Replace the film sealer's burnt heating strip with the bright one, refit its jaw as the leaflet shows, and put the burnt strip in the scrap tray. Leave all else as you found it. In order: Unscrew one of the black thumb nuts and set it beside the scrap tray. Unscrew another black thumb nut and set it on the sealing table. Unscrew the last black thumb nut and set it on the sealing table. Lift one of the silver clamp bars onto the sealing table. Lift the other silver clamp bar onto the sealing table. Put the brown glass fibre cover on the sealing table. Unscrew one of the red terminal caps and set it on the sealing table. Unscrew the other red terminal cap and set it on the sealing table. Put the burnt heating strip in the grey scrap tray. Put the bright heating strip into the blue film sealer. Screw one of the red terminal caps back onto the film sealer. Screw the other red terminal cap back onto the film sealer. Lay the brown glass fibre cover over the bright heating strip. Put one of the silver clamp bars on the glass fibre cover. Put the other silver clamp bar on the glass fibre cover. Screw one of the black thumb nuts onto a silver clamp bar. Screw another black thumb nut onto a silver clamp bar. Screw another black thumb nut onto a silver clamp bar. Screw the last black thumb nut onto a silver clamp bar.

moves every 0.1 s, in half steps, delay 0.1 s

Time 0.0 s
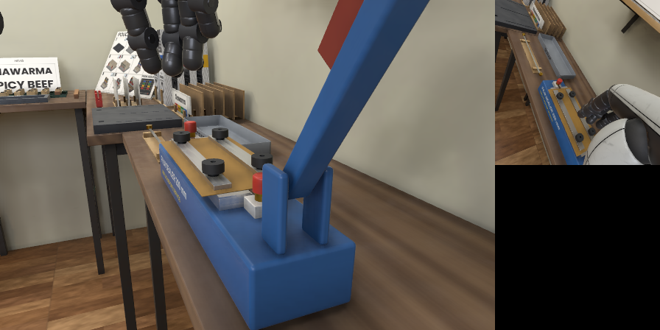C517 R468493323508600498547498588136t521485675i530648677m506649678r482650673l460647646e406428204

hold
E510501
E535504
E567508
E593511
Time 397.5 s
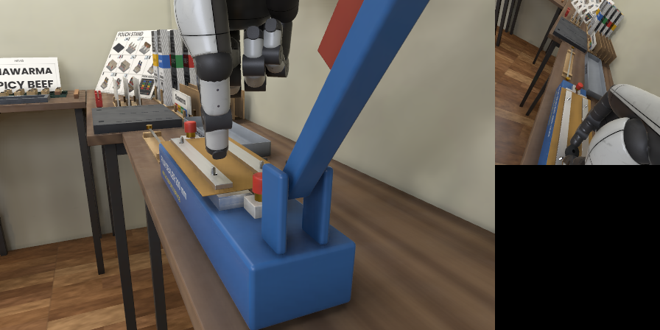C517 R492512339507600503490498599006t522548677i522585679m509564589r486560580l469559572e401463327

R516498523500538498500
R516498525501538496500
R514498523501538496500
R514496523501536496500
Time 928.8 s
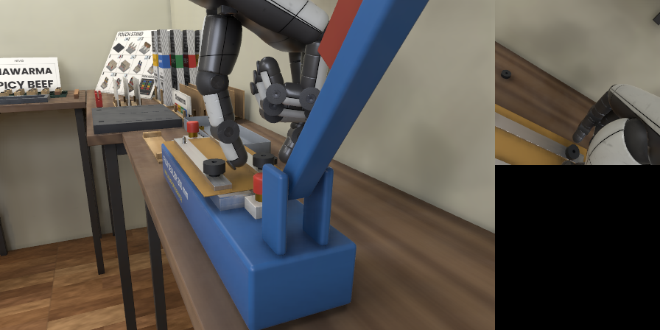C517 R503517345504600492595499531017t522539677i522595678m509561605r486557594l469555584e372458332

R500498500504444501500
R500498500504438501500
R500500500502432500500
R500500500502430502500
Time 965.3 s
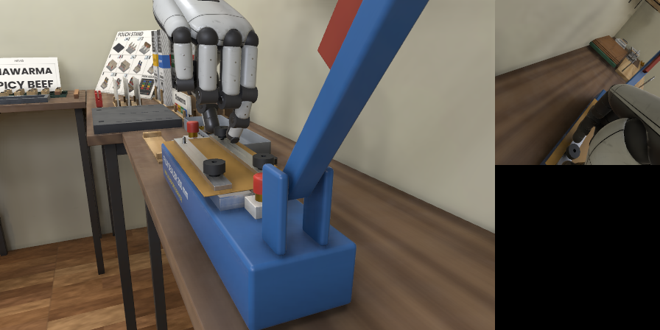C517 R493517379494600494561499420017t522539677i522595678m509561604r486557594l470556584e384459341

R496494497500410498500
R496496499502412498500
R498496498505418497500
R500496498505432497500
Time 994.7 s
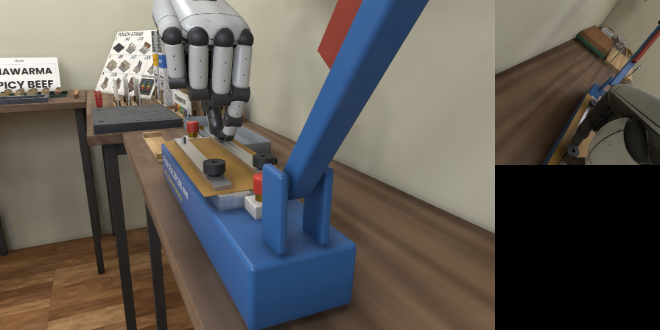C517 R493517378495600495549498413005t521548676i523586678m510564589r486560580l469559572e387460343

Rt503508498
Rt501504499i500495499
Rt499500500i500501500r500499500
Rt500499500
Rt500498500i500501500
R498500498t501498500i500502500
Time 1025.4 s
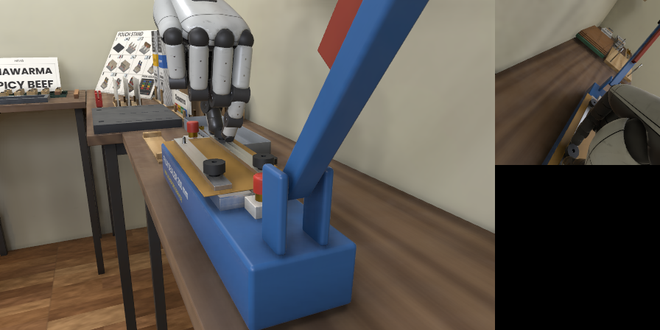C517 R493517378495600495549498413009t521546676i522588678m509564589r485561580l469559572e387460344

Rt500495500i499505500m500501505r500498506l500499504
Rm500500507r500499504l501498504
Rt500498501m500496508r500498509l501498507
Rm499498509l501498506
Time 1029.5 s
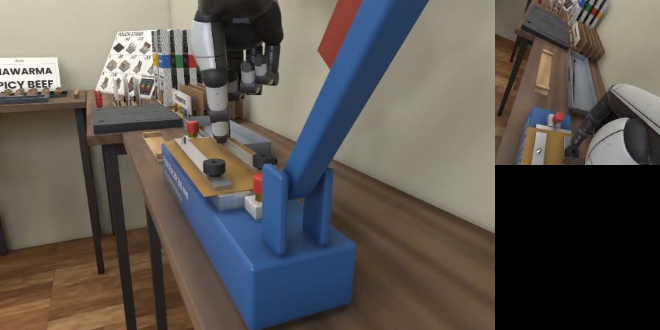C517 R491517375507600502502498600007t521546677i522586678m509562605r486557593l470556584e394461334

R498498500500526500500m500500495r500500496l501501496
R498498500500546498500m500500495r500500496l501501496
R496498497500562498500r500501496
R496498497500570498500m500500496r500501496l500500497
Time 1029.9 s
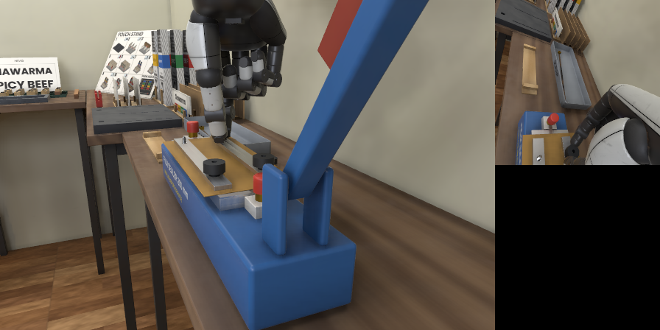C517 R490517375507600500526499596005t520547677i523585678m509562598r486557587l470557578e388459334

R498498500500570498500t504510497m500500496r500501496l500500497
R498498500499566496500
R498498500499560496500m500500496r500501497l500501497
R498498500499558496500
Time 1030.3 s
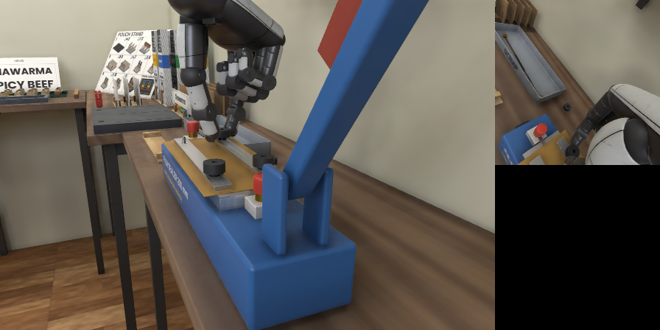C517 R490517376505600496570499572005t520548676i523585678m509562593r486558583l470557575e373458333

R498498500498556498500m500501497r499502498l500501498
R496498499498554498500
R496498497498554498500t504510498m500502498r499502498l500501499
R498498498498556500500
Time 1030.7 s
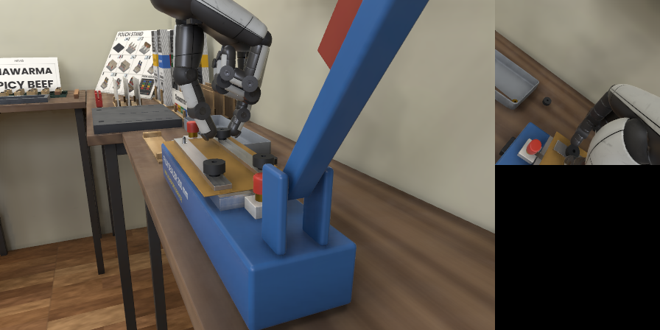C517 R490517377504600494593499537005t520548676i523586678m509563590r486560580l469559573e365458331

R498498500498556500500
R498498500498556500500
R498498500498558500500
R500498500498568500500
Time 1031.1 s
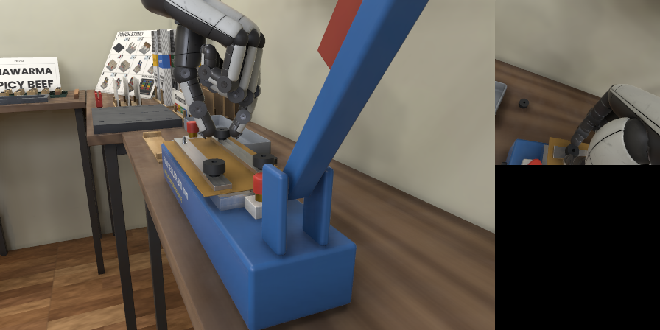C517 R491517378501600494600499496005t521549676i523587678m509564589r485561579l469559572e364458329

R500498500496576499500
R500498500496582501500
R500498500498590502500
R500498500498584502500
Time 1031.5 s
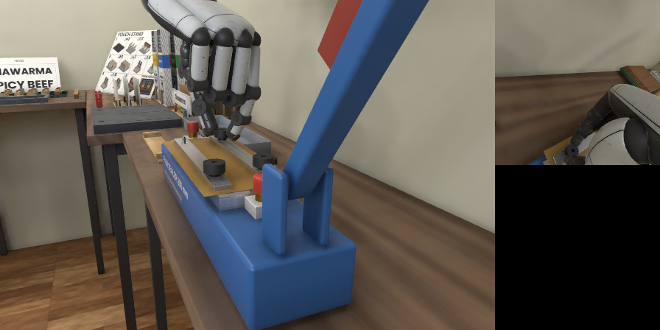C517 R492517378498600494581498441005t522548677i523586678m509564589r485561579l469559572e373458334

R502498500497566504500
R502498500497542504500
R500498498498518502500
hold
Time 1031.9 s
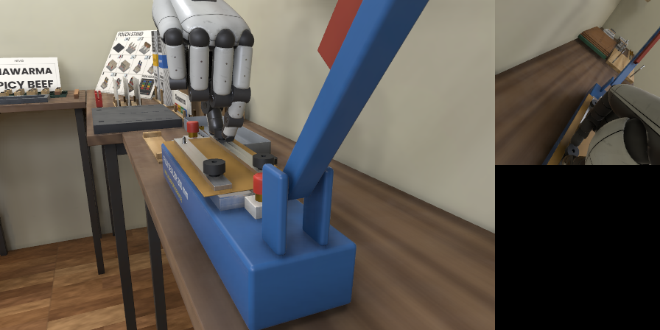C517 R493517378495600495549498413005t521548677i523586678m509564589r485561579l469559572e386459343

hold
hold
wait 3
R501496496
hold
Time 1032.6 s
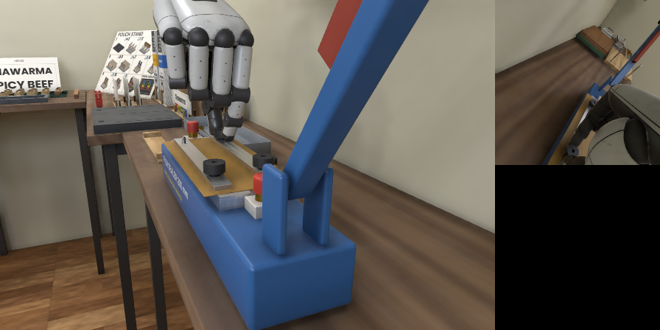C517 R493517378495600495549498413006t521548677i523586678m509564589r485561579l469559572e387460343

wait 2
Rt502505499i500496499
Rt500501500i500499500
Rt500499500i500501500
R498498498t500499500i500502500
Rt501499500i500502500
Rt501498500i500503500
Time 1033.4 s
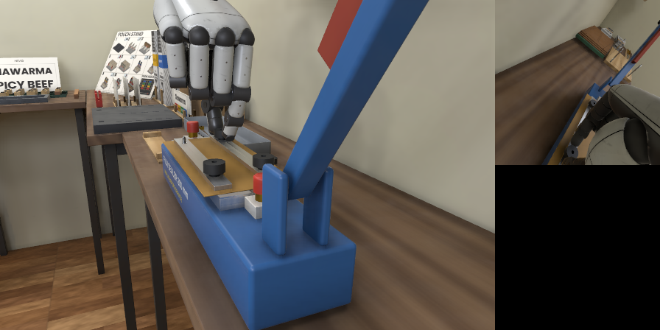C517 R493517378495600495549498413009t521545677i523587678m509564589r485561579l469559572e387460343

Rt500492499i499506500m500498506r500498505l501498505
Rt500494499m500499506
Rm500499511r501496506l501497508
Rm500500507r500498507l500499505
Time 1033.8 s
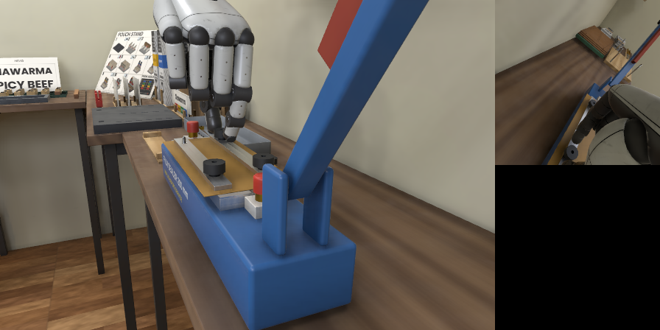C517 R493517378495600495549498413017t521539677i522593678m509562593r485559584l469557576e387460343

Rt500501500m499501506r500499506l500500504
Rm499500503r500501505l501500502
R498498498500488500500m500500503r500500503l501500502
R498498498500470500500m500500503r500500503l500500502
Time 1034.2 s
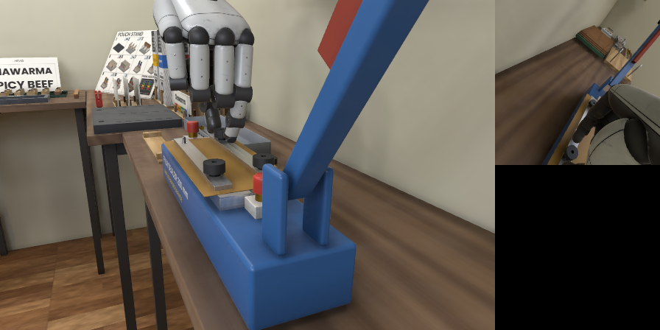C517 R493517378495600495549498413018t521539676i522594678m509562601r486557591l469556582e387460343

R498498498500444500500m500500503l500500502
R498498500500420500500
R498496498502408498500l501499501
R498496498502412498500
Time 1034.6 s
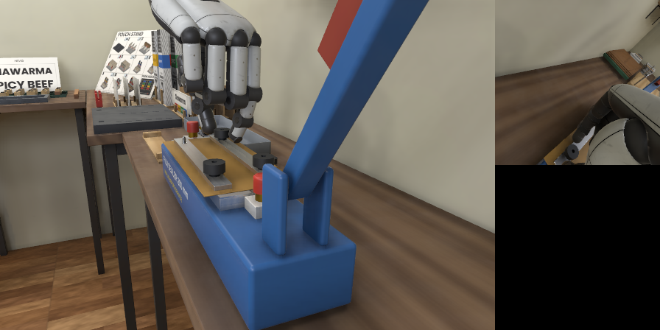C517 R492517378496600492579498438017t521539676i522594678m509562605r486557594l470556584e378458337

R498496498503418496500
R498496498503430496500
R498496498505438497500
R500496498504442499500
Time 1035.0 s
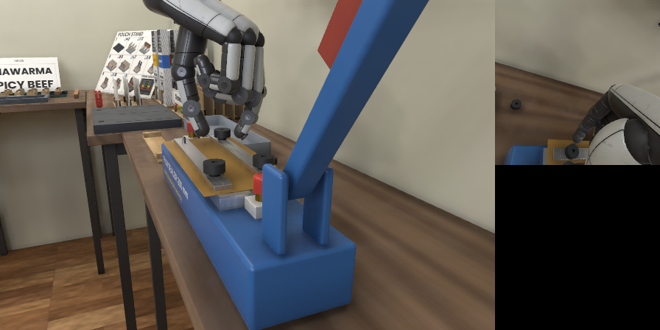C517 R491517378500600491600499495017t521539676i522594678m509562605r486557594l470555585e366458330

R501498496502446498500
R500498498502446498500
R500498498502444498500
R500496498502444498500
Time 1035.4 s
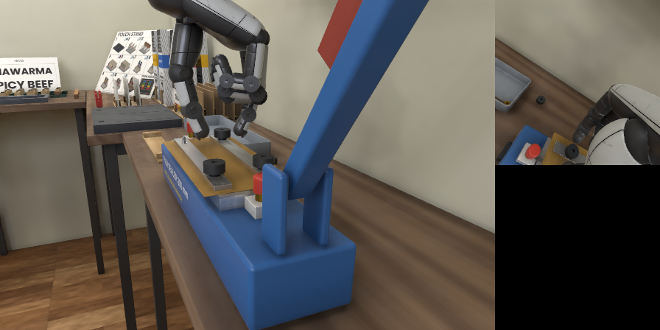C517 R490517377504600493593499536017t521539676i522594678m509562605r486557594l470555585e365458330

R500498498504444499500
R500498498504444501500
R500498498502442500500
R500498498502438502500
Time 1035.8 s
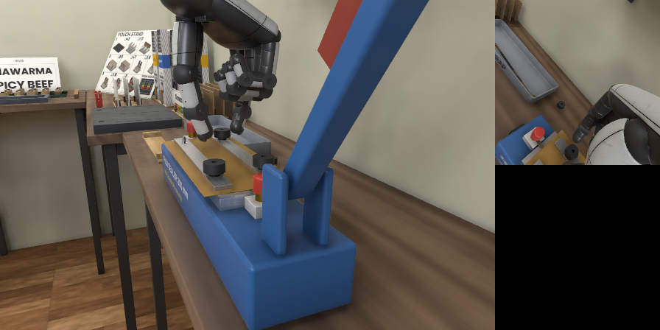C517 R490517376507600495570498571017t521539676i522594678m509562605r486557594l470555585e370458332

R500500498502432502500
R500500498502428502500
R500500500502434502500
R500500500502446502500
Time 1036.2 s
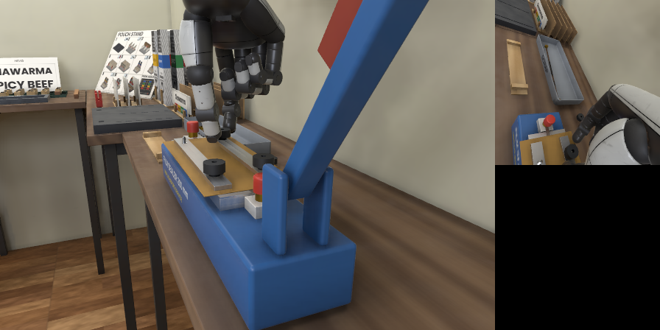C517 R490517375509600499528498596017t521539676i522594678m509562605r486557594l470555585e384459334

R500500498501468504500
hold
hold
hold
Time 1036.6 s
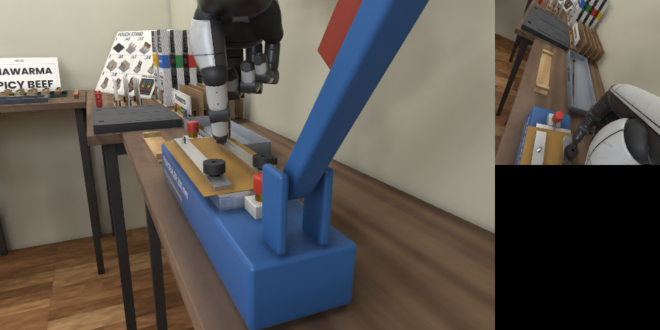C517 R491517374508600502502498600017t521539676i522594678m509562605r486557594l470555585e394460334

R498498500500500500500
hold
Rt500504500i500495500
hold
Rt500504500i500495500
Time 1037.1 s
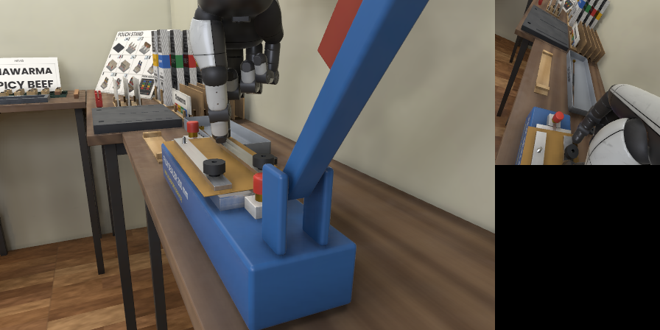C517 R491517375507600502502498600014t522541676i522591678m509562605r486557594l470555585e394461334

Rt500504500i500494500
Ri500494500
Rt500504500i500499499
Rt500504500i500500499
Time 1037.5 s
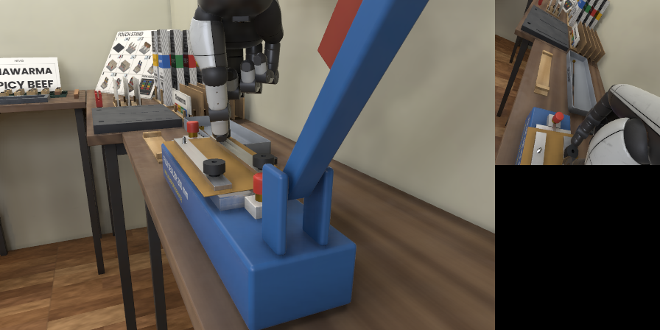C517 R491517375507600502502498600008t522546677i522587679m509562605r486557594l470555585e394461334

Rt500501500i501494499
Rt500506498i502487497m500500497r500501497l500501497
Rt501512496i503481495m500499495r500500496l501500496
R498500498500504500500t501515495i503481494r500500496l501501496
R498500498500512500500m500500495r500500496l501501496
